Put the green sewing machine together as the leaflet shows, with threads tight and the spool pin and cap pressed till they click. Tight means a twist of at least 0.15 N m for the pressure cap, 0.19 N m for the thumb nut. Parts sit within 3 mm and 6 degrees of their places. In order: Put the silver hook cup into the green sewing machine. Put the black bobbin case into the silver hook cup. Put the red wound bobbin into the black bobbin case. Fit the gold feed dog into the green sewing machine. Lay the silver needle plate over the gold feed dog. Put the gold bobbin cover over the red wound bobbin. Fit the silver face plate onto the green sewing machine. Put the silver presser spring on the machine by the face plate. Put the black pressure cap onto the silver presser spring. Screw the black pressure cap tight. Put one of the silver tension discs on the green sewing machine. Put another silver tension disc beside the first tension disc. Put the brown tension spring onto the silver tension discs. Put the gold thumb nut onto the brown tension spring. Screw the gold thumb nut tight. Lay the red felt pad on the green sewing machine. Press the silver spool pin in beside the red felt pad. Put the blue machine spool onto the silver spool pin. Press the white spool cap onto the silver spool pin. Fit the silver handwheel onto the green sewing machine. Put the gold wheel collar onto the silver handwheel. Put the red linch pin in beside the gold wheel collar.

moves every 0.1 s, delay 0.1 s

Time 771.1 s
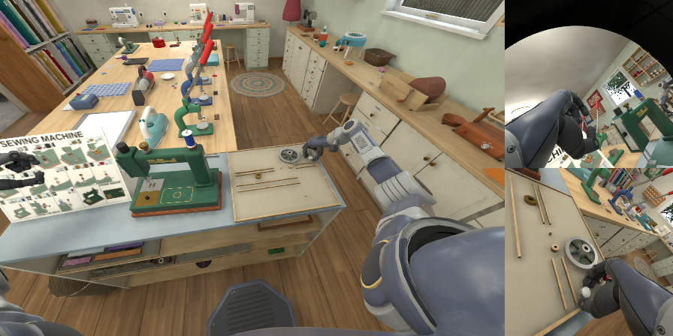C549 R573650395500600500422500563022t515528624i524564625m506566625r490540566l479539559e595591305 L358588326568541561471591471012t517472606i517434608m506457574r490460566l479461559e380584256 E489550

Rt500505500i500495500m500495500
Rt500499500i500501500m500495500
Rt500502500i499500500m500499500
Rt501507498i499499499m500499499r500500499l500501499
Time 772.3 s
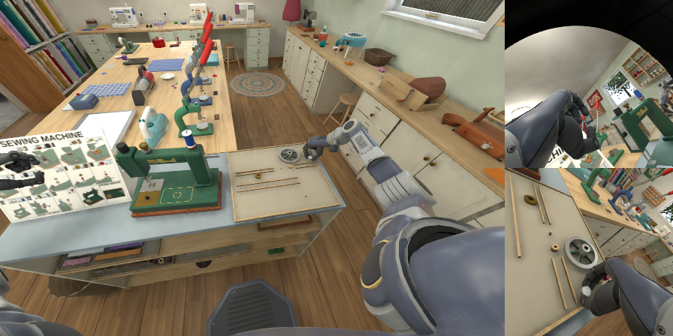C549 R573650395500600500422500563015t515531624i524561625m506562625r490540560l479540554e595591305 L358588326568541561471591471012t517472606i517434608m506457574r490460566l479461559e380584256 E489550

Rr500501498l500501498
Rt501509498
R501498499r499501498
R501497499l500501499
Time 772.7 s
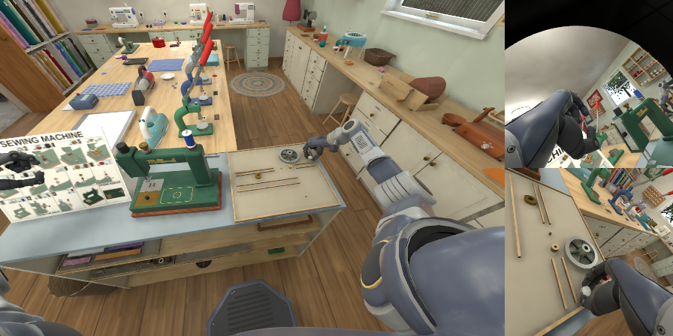C549 R573650395500600500422500563015t515531624i524561625m506562625r490541557l479541552e595591305 L358588326568541561471591471012t517472606i517434608m506457574r490460566l479461559e380584256 E489550

R501494498m500495498r500501499
R500492498r500502499
R500490499t500509497i499495498
R500487500t500510497
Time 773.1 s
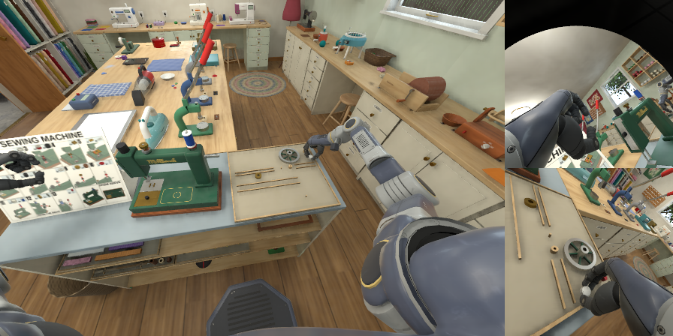C549 R573647395500600500422500563015t515531624i524561625m507561625r490543556l478542551e596590305 L358588326568541561471591471012t517472606i517434608m506457574r490460566l479461559e380584256 E489550

R501486500
R501487499
R501491498
hold
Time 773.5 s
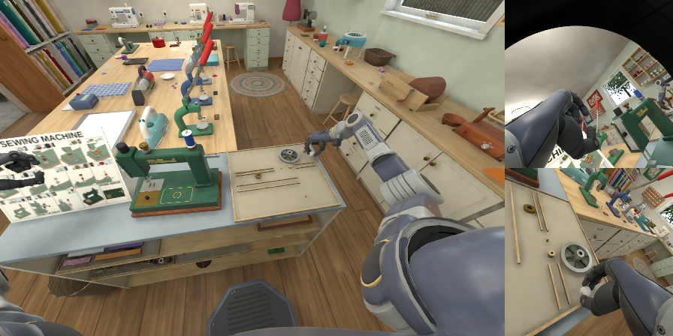C549 R573642395500600500422500563015t515532624i524561625m507561625r490543556l478542551e597588305 L358588326568541561471591471012t517472606i517434608m506457574r490460566l479461559e380584256 E489550

hold
hold
R500499499
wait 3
R500495498
R500489497
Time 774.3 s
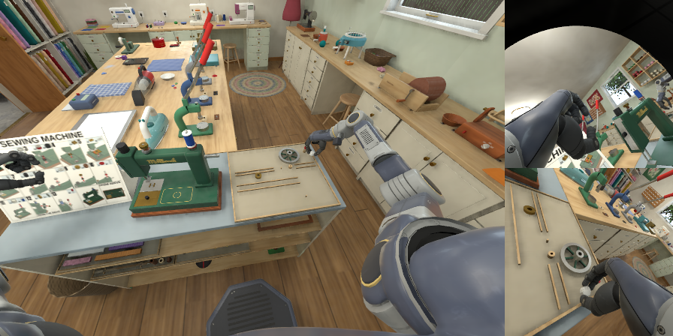C549 R573641395500600500422500563015t515532624i524561625m507561625r490543556l478542551e597588304 L358588326568541561471591471012t517472606i517434608m506457574r490460566l479461559e380584256 E489550

R499482495
R496476494e508490498
R491472493500499500500
R484470491500497500500
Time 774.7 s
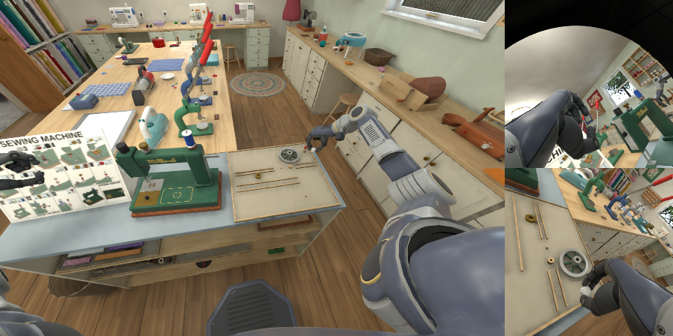C549 R572633393500600500422500563015t515532624i524561625m507561625r490543556l478542551e600586303 L358588326568541561471591471012t517472606i517434608m506457574r490460566l479461559e380584256 E489550

R476469489500495500500
R469468488500494500500
R465469486499494500500e500488506
R463470485499493500500e499487507
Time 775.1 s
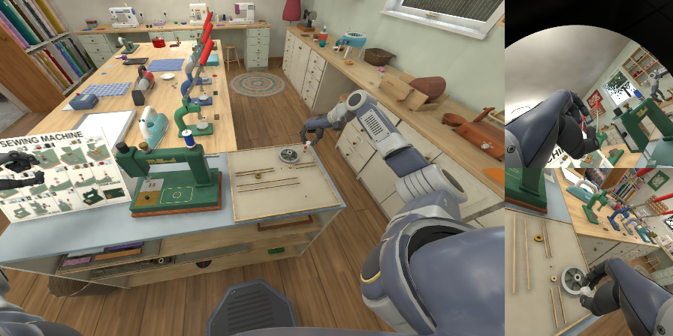C549 R558618388501600500417501556014t515532624i524561625m507561625r490543556l478542551e602580304 L358588326568541561471591471012t517472606i517434608m506457574r490460566l479461559e380584256 E489550

R463472486500493501500e495488509
R462473488500493501500e492489511
R463473487500493500500e491488512
R465473486500493500500e490488512
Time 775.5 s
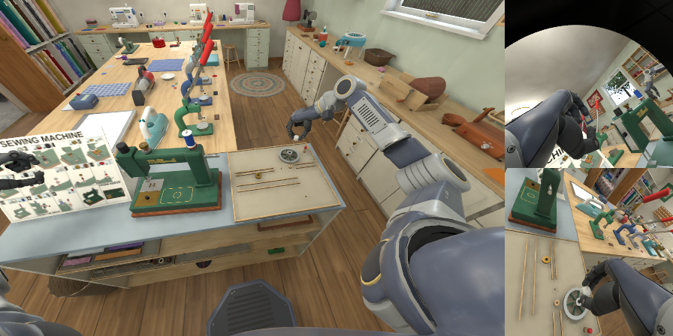C549 R542606383501600500411501547014t515532624i524561625m507561625r490543556l478542551e600575307 L358588326568541561471591471012t517472606i517434608m506457574r490460566l479461559e380584256 E489550

R464472486500493501500e489486513
R463473486500493501500
R463473485500493500500
R463473484500493500500
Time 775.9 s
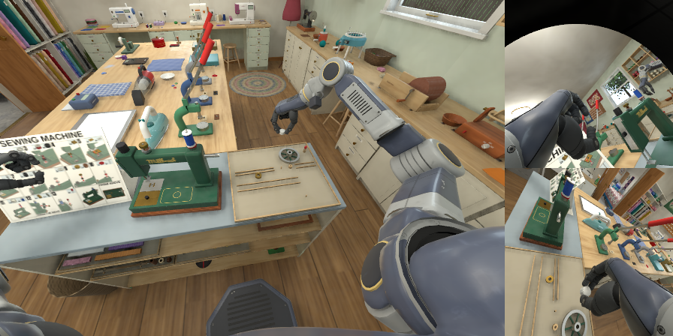C549 R527595378500600500407500538014t515532624i524561625m507561625r490543556l478542551e596571312 L358588326568541561471591471012t517472606i517434608m506457574r490460566l479461559e380584256 E489550

R465472483500494500500e484483513
R466472482499494500500e483480513
R467472483499493501500
R466473485500493501500
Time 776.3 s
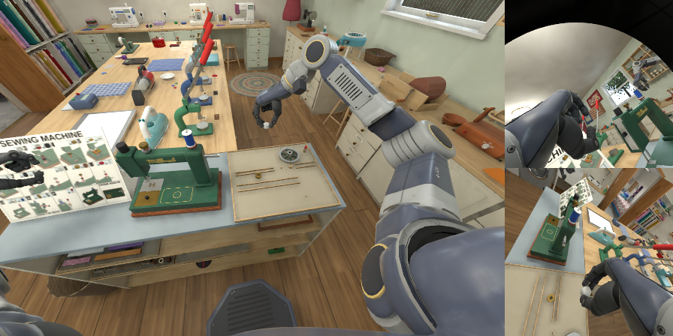C549 R511583371501600499404501529014t515532624i524561625m507561625r490543556l478542551e590563317 L358588326568541561471591471012t517472606i517434608m506457574r490460566l479461559e380584256 E489550

R463477486500494500500
R460483486500494500500e471485513
R458488486500494501500e471488511
R457492486500494501500e469492510
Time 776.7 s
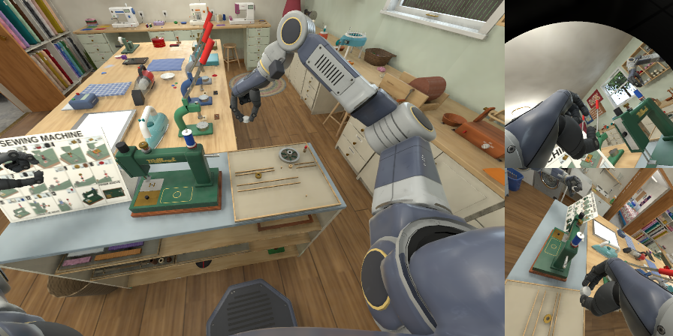C549 R492573364500600499402500518014t515532624i524561625m507561625r490543556l478542551e576555324 L358588326568541561471591471012t517472606i517434608m506457574r490460566l479461559e380584256 E489550

R457494486500494500500e465493510
R455493485501494500500e463492508
R455495485501495501500e463492506
R456497486500496501500
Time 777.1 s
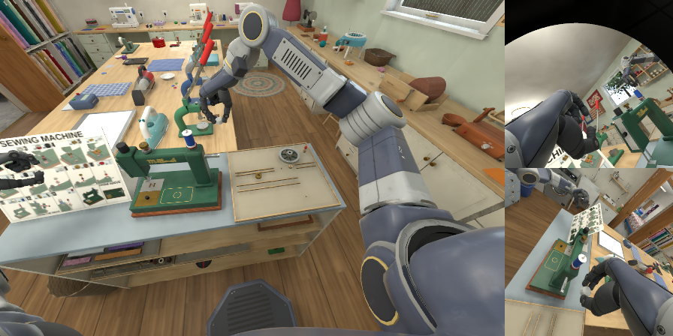C549 R471571358500600500400501509014t515532624i524561625m507561625r490543556l478542551e560551327 L358588326568541561471591471012t517472606i517434608m506457574r490460566l479461559e380585256 E489550

R460499489
R466503492500499500500
R473504494
R480503494t502510498i500496499m499494498
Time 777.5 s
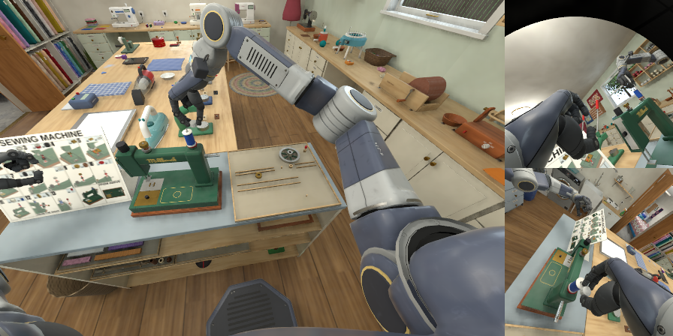C549 R457571355501600499400501507014t515532624i524561625m507561625r490543556l478542551e549550328 L359587326568541561471591471012t517472606i517434608m506457574r490460566l479461559e380585256 E489550

R488502496e489497499
R494501497
hold
R501500499
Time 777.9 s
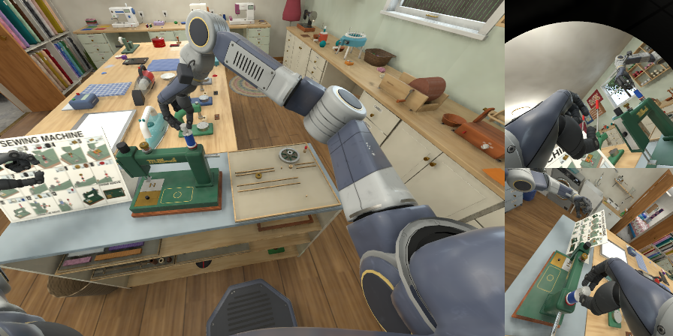C549 R451573354501600499400501507014t516532625i524561625m506561625r490543556l478542551e544550328 L359588326568541561471591471012t517472606i517434608m506457574r490460566l479461559e380584256 E489550

hold
hold
Rt499510497m500496498
hold
hold
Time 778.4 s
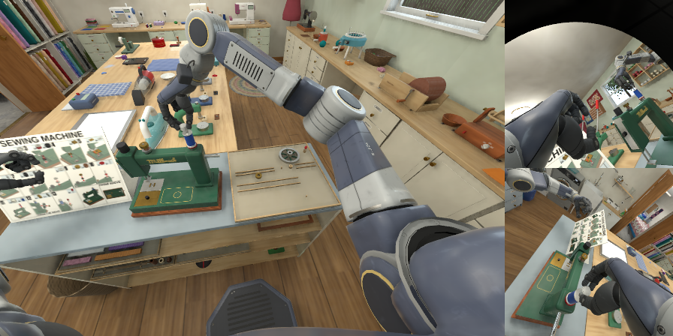C549 R451573354501600499400501507014t515532625i524561625m506561625r490543556l478542551e544550328 L359588326568541561471591471012t517472606i517434608m506457574r490460566l479461559e380584256 E489550

hold
hold
R502499499
R503499499
hold
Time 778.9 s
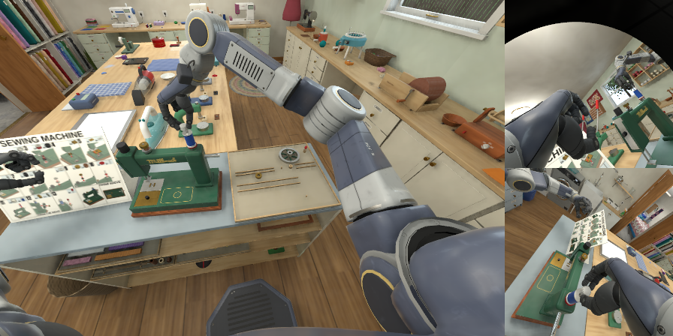C549 R451573354501600499400501507014t515532624i524561625m506562625r490543556l478542551e544550328 L359588326568541561471591471012t517472606i517434608m506457574r490460566l479461559e380584256 E489550

hold
hold
R503500499500500501500
R504500499499500501500
R505500499498500501500
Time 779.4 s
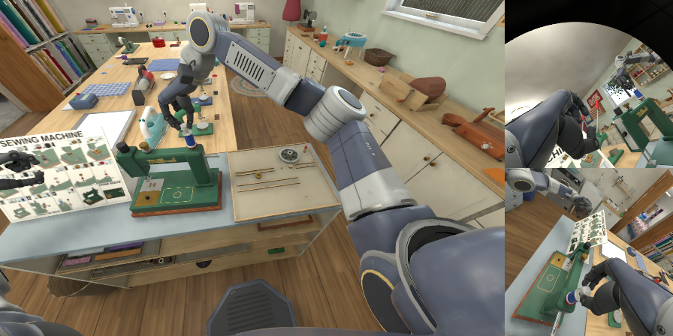C549 R452573354500600499400500507014t515532624i524561625m506562625r490543556l478542551e545551328 L359588326568541561471591471012t517472606i517434608m506457574r490460566l479461559e380584256 E489550

R505500499
R504499499499500501500
hold
hold
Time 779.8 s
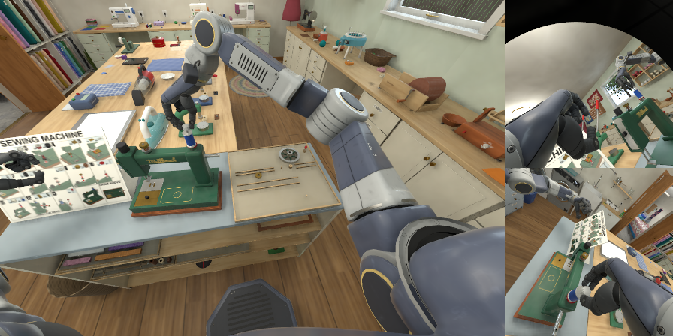C549 R453573354499600497400499507014t515532624i524561625m506562625r490543556l478542551e545551328 L359588326568541561471591471012t517472606i517434608m506457574r490460566l479461559e380584256 E489550

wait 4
R502500498
R501500498
R501500498
hold
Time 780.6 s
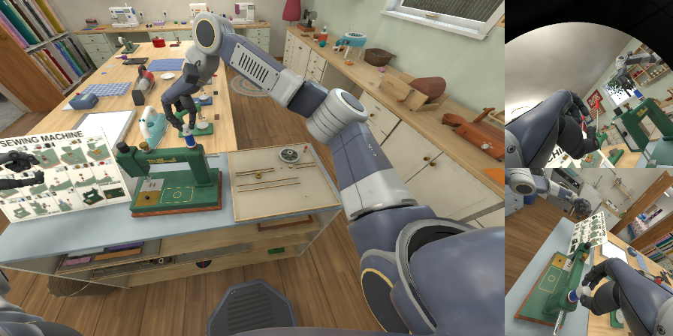C549 R453573354499600497400499507014t515532624i524561625m506562625r490543556l478542551e546551328 L359588326568541561471591471012t517472606i517434608m506457574r490460566l479461559e380584256 E489550

hold
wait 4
R502500499
R502501499
R502502499i499495499m500495498
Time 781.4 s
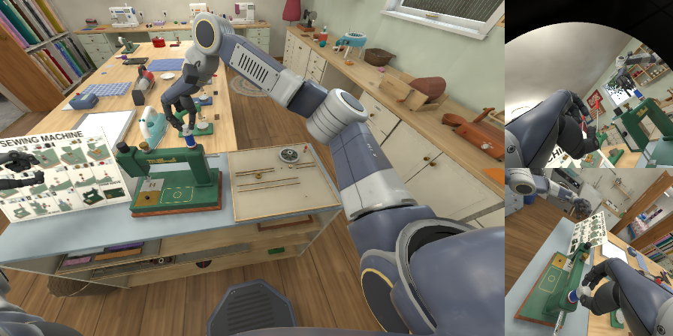C549 R453573354499600497400499507014t515532624i524561625m506562625r490543556l478542551e546552328 L359588326568541561471591471012t517472606i517434608m506457574r490460566l479461559e380584256 E489550

R502503499
hold
hold
hold
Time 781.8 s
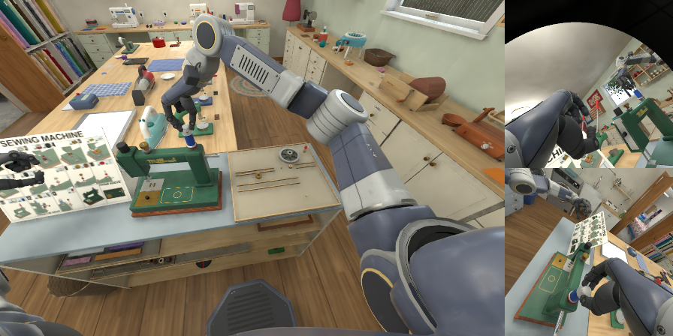C549 R453574354498600497400499507014t515532624i524561625m506561625r490543556l478542551e546552328 L359588326568541561471591471012t517472606i517434608m506457574r490460566l479461559e380584256 E489550

hold
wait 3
R502501500
R502500500
R501499499
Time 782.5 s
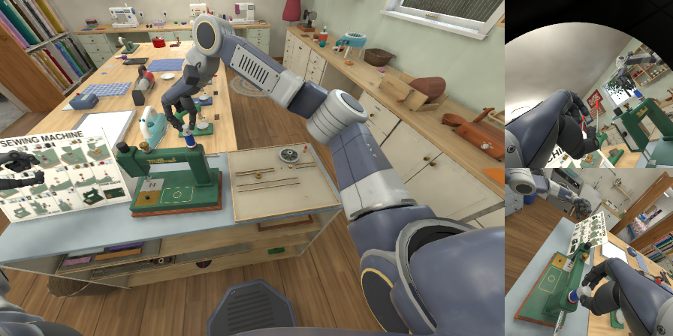C549 R453574354498600497400499507014t515532624i524561625m506561625r490543556l478542551e546552328 L359588326568541561471591471012t517472606i517434608m506457574r490460566l479461559e380584256 E489550

hold
hold
hold
hold
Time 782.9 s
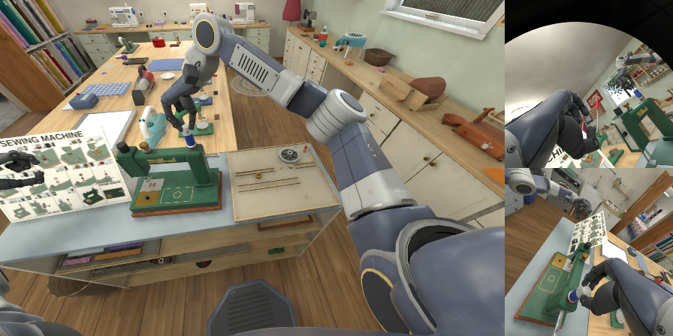C549 R453573354499600497400499507014t515532624i524561625m506561625r490543556l478542551e546552328 L359588326568541561471591471012t517472606i517434608m506457574r490460566l479461559e380584256 E489550

hold
hold
Rt501509497i498494498
hold
hold
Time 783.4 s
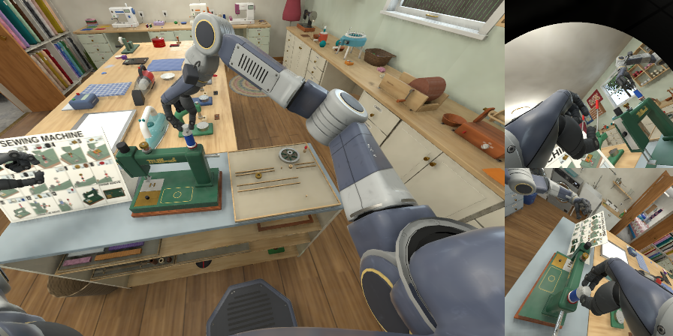C549 R453574354499600497400499507014t515532624i524561625m506561625r490543556l478542551e546552328 L359588326568541561471591471012t517472606i517434608m506457574r490460566l479461559e380584256 E489550

R501499499
hold
hold
hold
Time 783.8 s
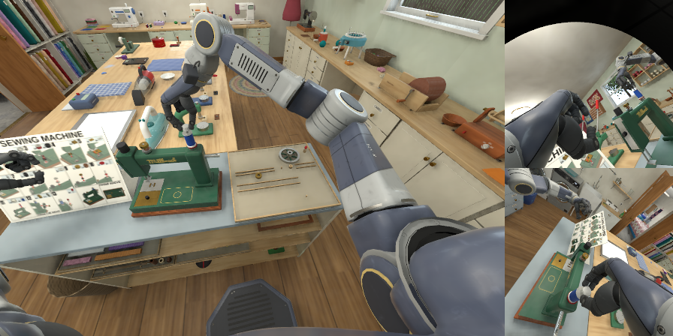C549 R453573354499600497400499507014t515531624i523560625m506561625r490543556l478542551e545552328 L359588326568541561471591471012t517472606i517434608m506457574r490460566l479461559e380584256 E489550

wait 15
R500500498
hold
R501501499
hold
hold
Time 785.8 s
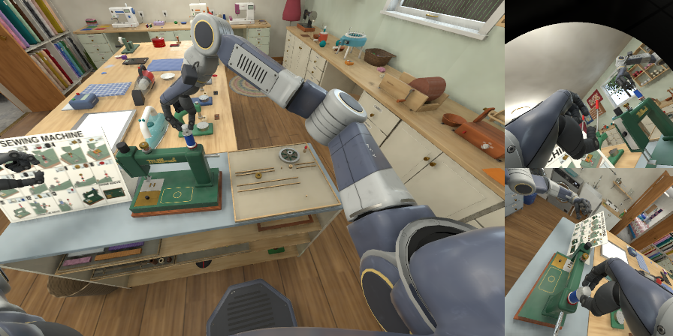C549 R452574354499600497400499507014t515531624i523560625m506561625r490543556l478542551e545552328 L359588326568541561471591471012t517472606i517434608m506457574r490460566l479461559e380584256 E489550

R502500498
hold
hold
Rt500510497m500496499
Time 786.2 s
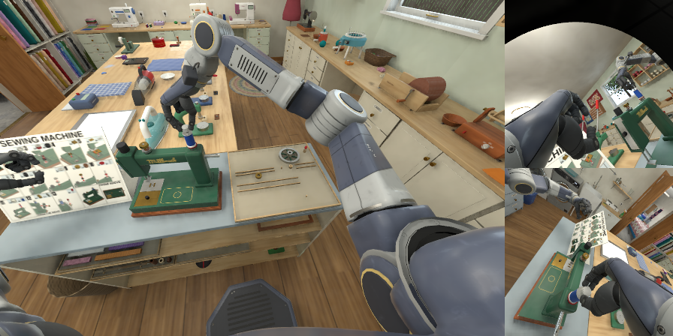C549 R452574354499600497400499507014t515531624i523560625m506561625r490543556l478542551e545552328 L359588326568541561471591471012t517472606i517434608m506457574r490460566l479461559e380584256 E489550

hold
hold
hold
R501500499
